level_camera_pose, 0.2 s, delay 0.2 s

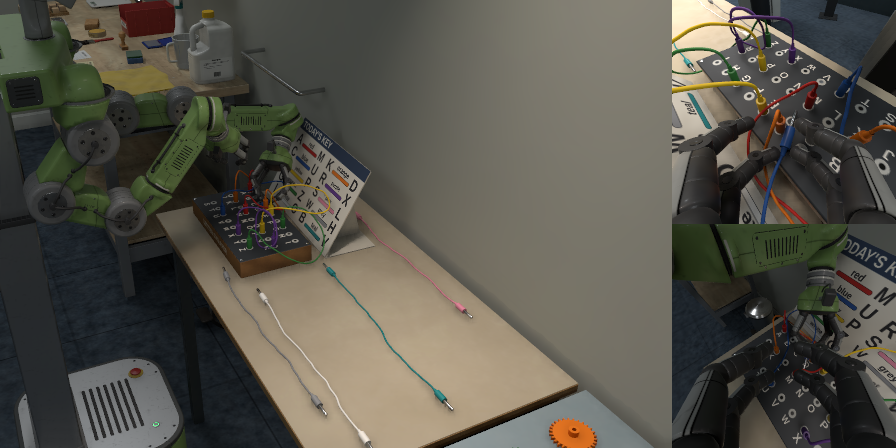R -270 820 1832, 12 72 68, 98 0 -17, 21, tips 18 -19 146, 18 19 146, -18 19 146, -18 -19 146. L -188 975 1894, -21 66 -72, -96 0 28, 43, tips 18 19 146, 18 -40 146, -18 -12 143, -18 15 145. Base. Camera 1051, 0 49 87, 100 -1 0
R432705708512572568598500483021t500500500i500500500m500500500r500500500 L453744724479566428404500528043t500500500i500500500m500500500r500500500 B500500500

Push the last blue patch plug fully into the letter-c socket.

R433705708512572568598501483021 L453745723479566428404500528043m500501500r500499500
